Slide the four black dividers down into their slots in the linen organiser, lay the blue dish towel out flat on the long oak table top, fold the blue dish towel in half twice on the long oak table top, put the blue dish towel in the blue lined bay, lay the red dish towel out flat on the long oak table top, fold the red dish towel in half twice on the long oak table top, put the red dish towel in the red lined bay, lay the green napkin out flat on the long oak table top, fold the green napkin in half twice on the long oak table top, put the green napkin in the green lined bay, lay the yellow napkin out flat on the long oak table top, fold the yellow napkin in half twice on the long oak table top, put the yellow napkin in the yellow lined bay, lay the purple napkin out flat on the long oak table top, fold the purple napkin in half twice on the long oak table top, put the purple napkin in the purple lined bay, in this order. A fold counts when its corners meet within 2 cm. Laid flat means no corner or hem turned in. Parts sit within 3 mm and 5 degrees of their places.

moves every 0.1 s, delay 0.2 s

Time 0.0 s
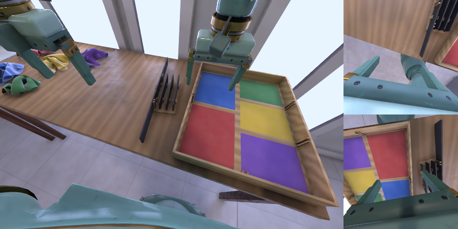C554 R529557316501600500402500521110e591501278 L438546309500600500598500479110e389481257 E512554

hold
R500500499 L500500499 B502502500
B506508500
B511515500
B515520500
L499500501 B518524500
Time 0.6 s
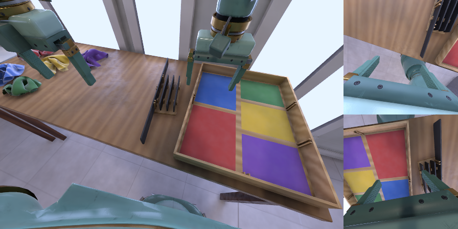C554 R529557316500600500402500521110e591502277 L438546309499600500598501479110e389481257 E512554

B520526499
R500499500 B519525499
B516521500
B512516500
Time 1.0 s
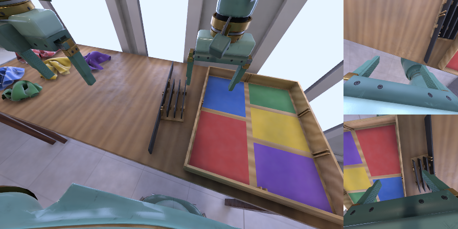C554 R529557316501600500402501521110e592502276 L438546309500600500598500479110e390481256 E512554

B506509500
hold
hold
hold
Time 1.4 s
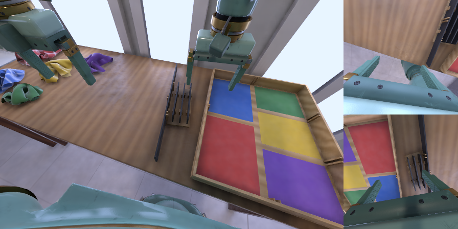C555 R530557316501600500402501521110e591501277 L438546309500600500598500479110e390481257 E512554

hold
hold
hold
hold
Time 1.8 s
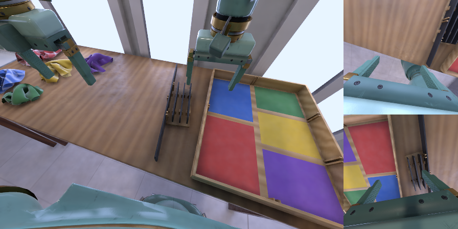C554 R530557316501600500402501521110e591501278 L438546309500600500598500479110e389481257 E512554

E490500
E465501
E434502
E413502
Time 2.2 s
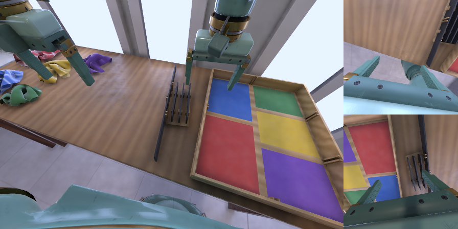C554 R528557317501600500402501519110e590501280 L437546308500600500598500481110e389481255 E511554

E412502
E434502
hold
hold
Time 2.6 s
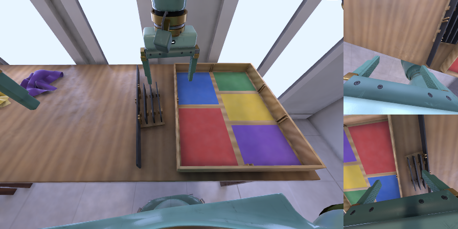C555 R497557321500600500401501484110e568501307 L414546282500600500599500516110e387481215 E491555

hold
hold
hold
hold
R499500500500500500460
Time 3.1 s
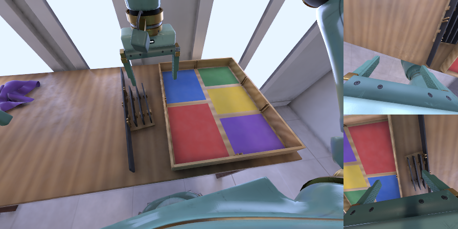C555 R489557320500600500403501476110e561501312 L410546274500600500597500524110e389480206 E486555

R495503500500500500460
R490508501500500500460
R482515502500499500460
R474522503500498500463
R470525503
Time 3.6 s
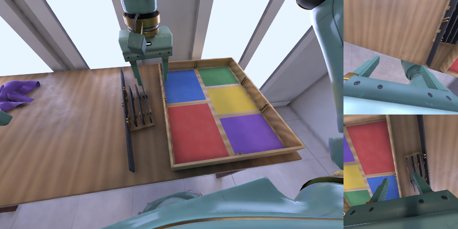C555 R487559320501600500403501476065e559502313 L410546274500600500597500524110e389480206 E486555

R469526503501499501500
R468526503501498501500
R468526504
R468527504500498500500
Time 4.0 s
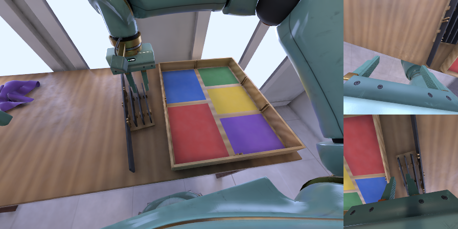C555 R475569322501600500404501474028e546509314 L410546274500600500597500524110e389480205 E486555

R468528503
R469526503501499501500
R471523502501499501500
R478517501501499501500
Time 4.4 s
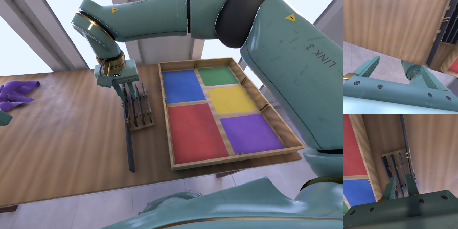C555 R461581324502600499404501471028e531517311 L410546274500600500597500524110e389480205 E486555

R486510501501499501500
R494504500
R499501500
hold
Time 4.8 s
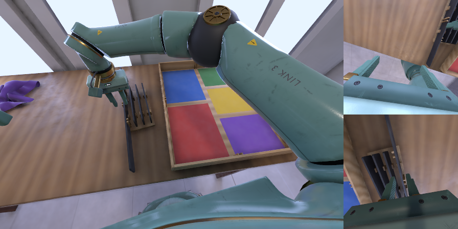C555 R451589324501600500405501470028e521524307 L410546274500600500597500524110e389480206 E486555

hold
R500501500500500500489
R500503500
R500507501
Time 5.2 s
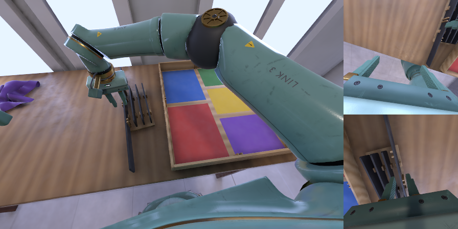C555 R451590324501600501405501470028e520524307 L410546274500600500597500524110e389480205 E486555

R501509502
R502511502500501500500
R502512503
R501514502
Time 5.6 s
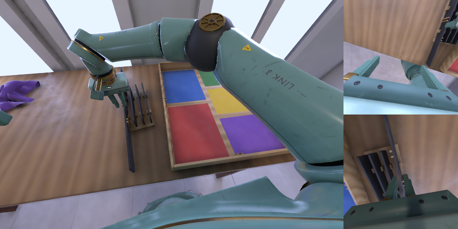C555 R451593325501600500405501470017e520526307 L410546274500600500597500524110e389480206 E486555

R501516500
R500516499
R500515499
R500511500
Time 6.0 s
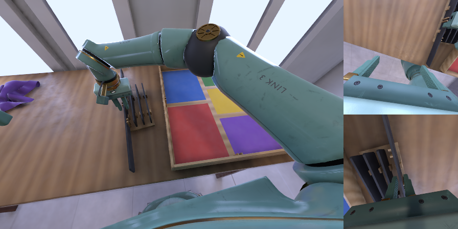C555 R451599326501600500404501471017e520530308 L410546274500600500597500524110e389480205 E486555

R500507500
hold
hold
hold
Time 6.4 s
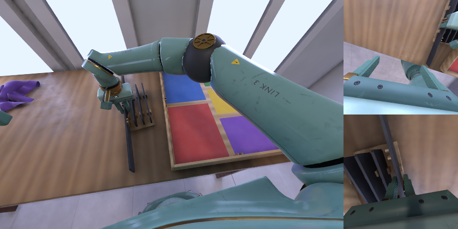C555 R451604326501600500404501471017e519533307 L410546274500600500597500524110e389480205 E486555

R501500500
R501500500500500500483
hold
hold
hold
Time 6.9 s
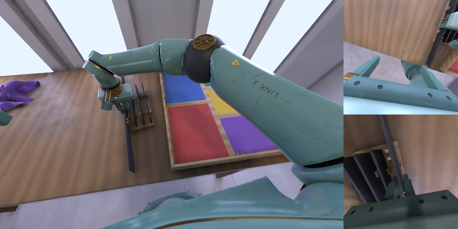C555 R451605326501600500404501471006e519534308 L410546274500600500597500524110e389480205 E486555

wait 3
R500499499
hold
hold
R500496499
R500494499
R500490499
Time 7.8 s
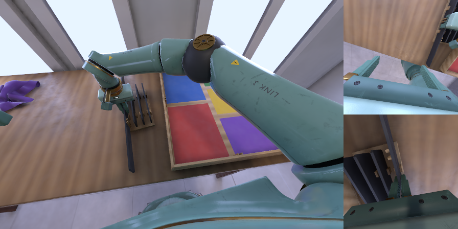C555 R451604326501600500404501471006e519533307 L410546274500600500597500524110e389480205 E486555

R500486500
R501481499
R501477499
R500473499
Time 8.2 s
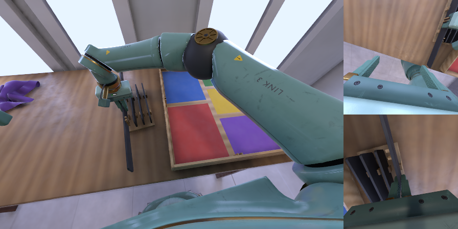C555 R451600326501600500404501471006e520531307 L410546274500600500597500524110e389480205 E486555

R501473499
R510478501
R521484503500501500500
R533491505500502500500
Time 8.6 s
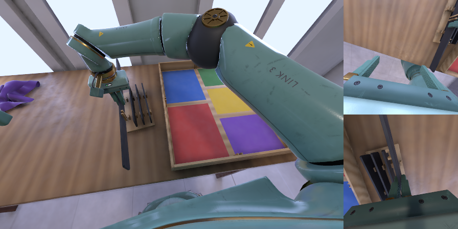C555 R452589325501600500404501470006e521524308 L410546274500600500597500524110e389480206 E486555

R541496506500502500500
R544498506500502500500
R544498506499503500500
R545498506e543499510
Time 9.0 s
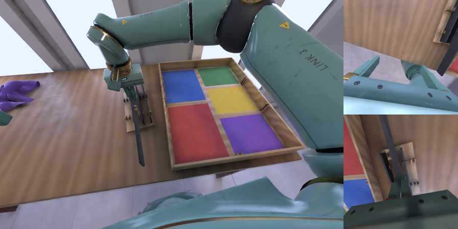C555 R467586328500600501404500473006e535519313 L410546274500600500597500524110e389481205 E486555

R546499507500502499500
R546500507500503499500
R546499506500503499500
R545499505500503499500
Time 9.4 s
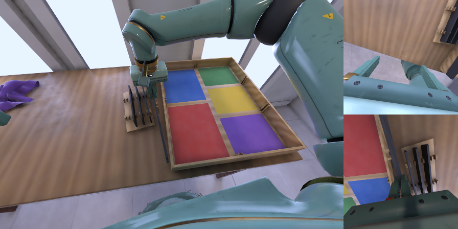C555 R486585330500600501403500476006e554517317 L410545274500600500597500524110e389480205 E486555

R545499506
R545500506499502500500
R545500506500503500500
R546500505500503499500
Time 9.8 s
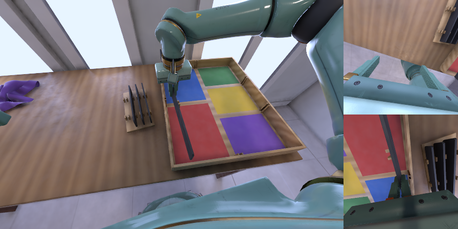C555 R506585333500600501402500479006e573516317 L410545274500600500597500524110e389480205 E486555

R546500505500502499500
R546500506500502499500
R545500507500503499500
R542501507
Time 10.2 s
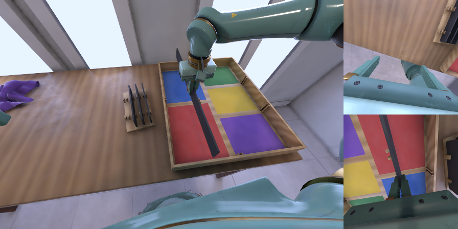C555 R525585336500600501401500483006e590516312 L410545274500600500597500524110e389480205 E486555

R538502506500502500500
R533504505
R527505505
R519503504500500499500
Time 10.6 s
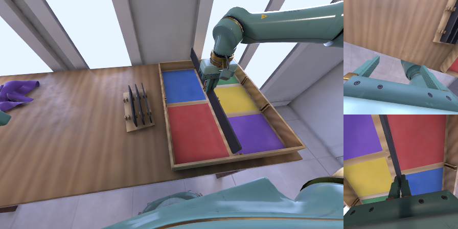C555 R543586339500600501401500486006e604518305 L410545274500600500597500524110e389480205 E486555

R512501502
hold
R502499500
hold
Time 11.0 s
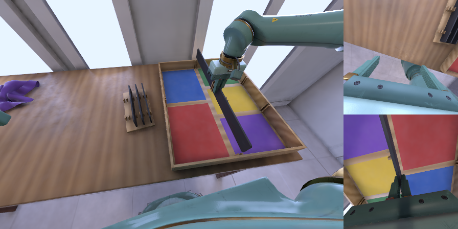C555 R550587340500600500401501486006e610519301 L410545274500600500597500524110e389480205 E486555

R500499500
hold
R500500500
R501502500
R501505499
R501506499
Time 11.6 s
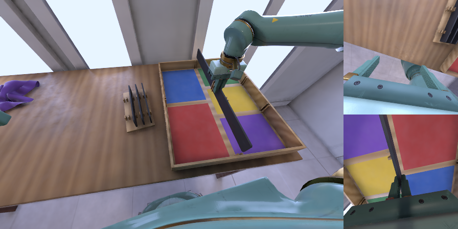C555 R550588340501600500401501486006e610520301 L410545274500600500597500524110e389480205 E486555

R501507499
R501507499
R501505499
R501503500
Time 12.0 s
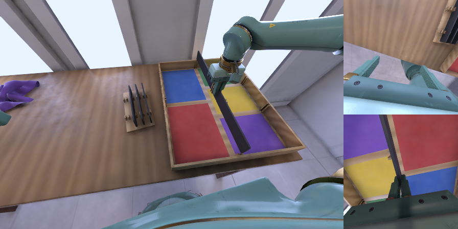C555 R551591340501600500401501486006e610521301 L410545274500600500597500524110e389480205 E486555

hold
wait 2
R500500499
hold
R500502499
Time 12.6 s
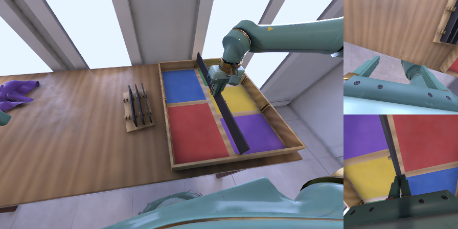C555 R551592340501600500401501486006e610522301 L410545274500600500597500524110e389480205 E486555

R500503499
R500504500
R500504500
R500505500
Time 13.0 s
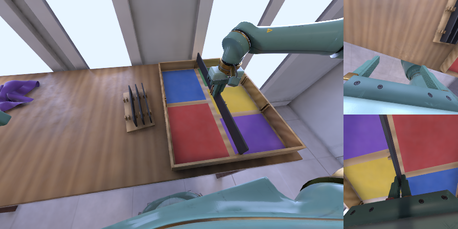C555 R551593340501600501401501486006e610522302 L410545274500600500597500524110e389480205 E486555

R500505500
R500503500
R500502500
hold
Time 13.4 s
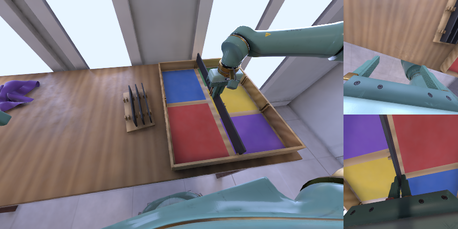C555 R551595340500600502401501486006e610523302 L410545274500600500597500524110e389480205 E486555

hold
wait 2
R500499500
R500498499
R500498499
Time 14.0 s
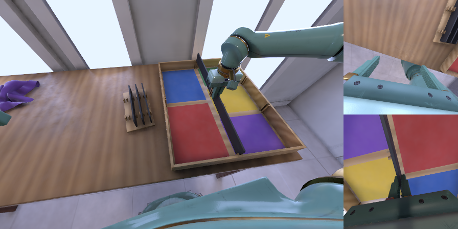C555 R551596340500600502401501486006e610523302 L410545274500600500597500524110e389480205 E486555

hold
R500499498
hold
hold
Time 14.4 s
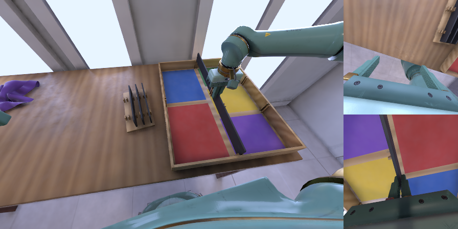C555 R551595340501600501401501486006e610523302 L410545274500600500597500524110e389480205 E486555

R500499500
R500500500
R500502500
R500503500500500500500
R500503500
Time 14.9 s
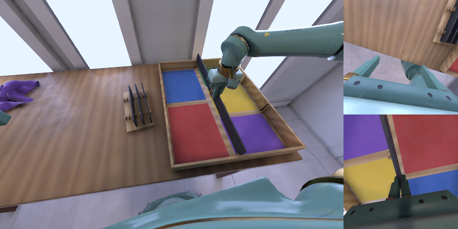C555 R551596339501600500401501486006e610523302 L410545274500600500597500524110e389480205 E486555

R500503500
R500503500499500500500
R501503500
R501502499
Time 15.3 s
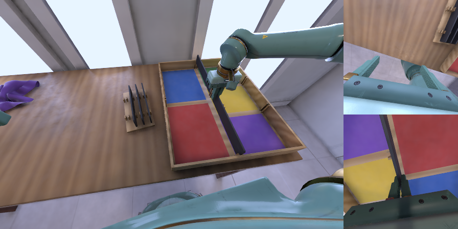C555 R551597340501600500401501486006e610524302 L410545274500600500597500524110e389480205 E486555

R500501499
hold
hold
hold
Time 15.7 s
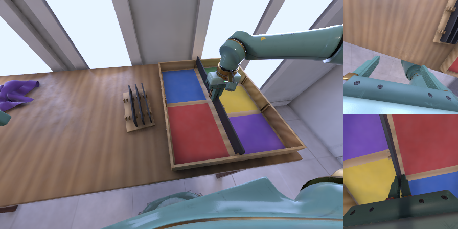C555 R551599340501600499401501486006e610525302 L410545274500600500597500524110e389480205 E486555

R500500499
R500502499
R500504500
R500505500
R500505500
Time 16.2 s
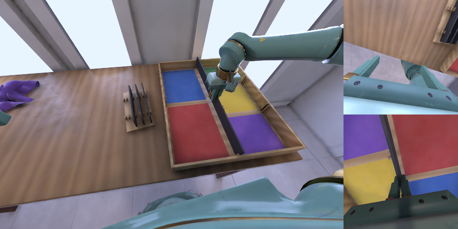C555 R551600340501600499401501486006e610525303 L410545274500600500597500524110e389480205 E486555

R500505499
R500506499
R500506500
R500506500
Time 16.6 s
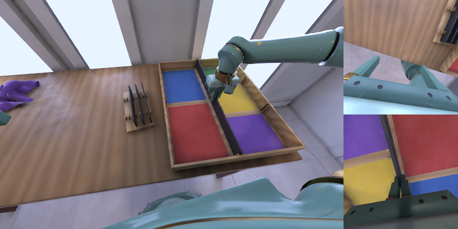C555 R551602340501600499401501486006e609526303 L410545274500600500597500524110e389480205 E486555

R500505499
R500503499
R500502500
hold
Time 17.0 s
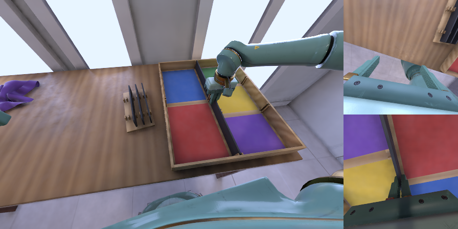C555 R551605339501600498401501486006e609527303 L410545274500600500597500524110e389480205 E486555

hold
hold
R500502500501500500514
R500502500501500500512
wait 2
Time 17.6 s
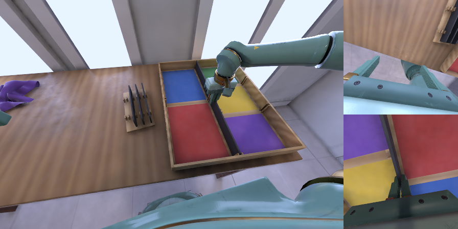C555 R551605340501600498401501486017e609528304 L410545274500600500597500524110e389480205 E486555

hold
hold
R500494500
R500488500
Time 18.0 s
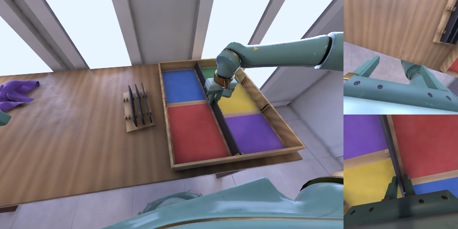C555 R551606340501600499401501486018e609528304 L410545274500600500597500524110e389480205 E486555

R500480499
R500473498
R496471499
R488473500
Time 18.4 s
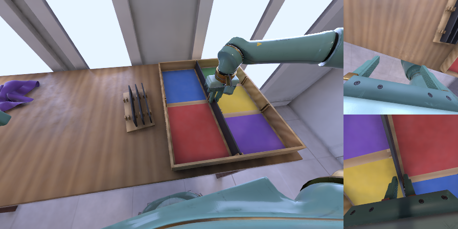C555 R551601340501600499401501486018e609526303 L410545274500600500597500524110e389480205 E486555

R472483500500498500500
R457493499500497500500
R451498498500497500500
R450498498500497500500e460494519
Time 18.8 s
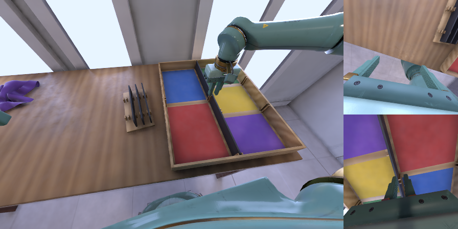C555 R544590340501600500401500485018e606521305 L410545274500600500597500524110e389480205 E486555

R449498498500497501500
R448497499501497501500
R447498499501496500500
R447497500501496501500
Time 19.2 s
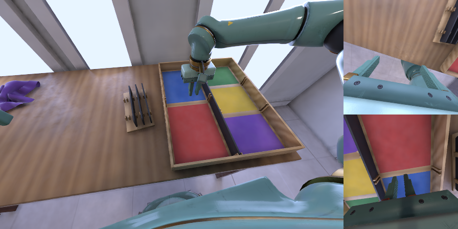C555 R522590340501600499402501481018e588520314 L410546274500600500597500524110e389481206 E486555

R448498500500497501500
R449498500500497501500
R449498500501497501500
R449498500501497501500
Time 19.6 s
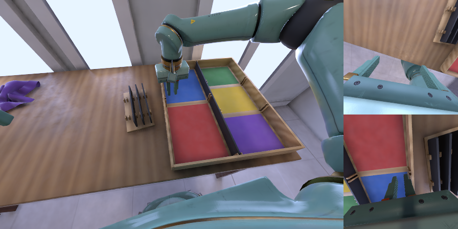C555 R500589339501600499403501476018e567520318 L410546274500600500597500524110e389481206 E486555

R456502500501497501500
R465506500
R478507500501499500500
R489506499
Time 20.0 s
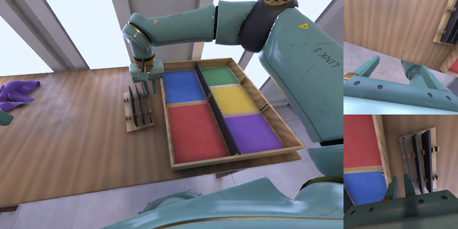C555 R478589339501600500404501471018e546522317 L410546274500600500597500524110e389480206 E486555

hold
R500501500
hold
hold
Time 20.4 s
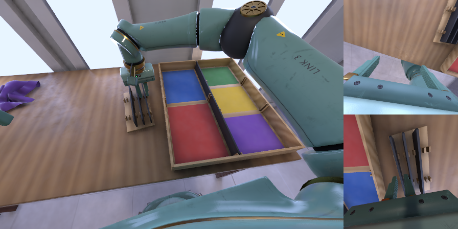C555 R472592339501600500404501470018e539524316 L410546274500600500597500524110e389481206 E486555

R500501501
R500504502
R501508502
R501512503
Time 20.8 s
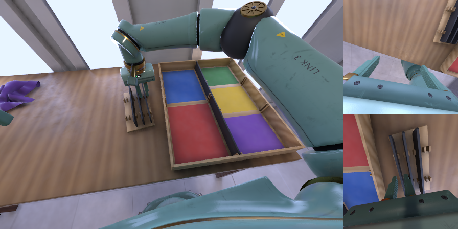C555 R472592339501600500404501470018e539524316 L410546274500600500597500524110e389481206 E486555

R501515503
R501516501
R500515500
R500514500
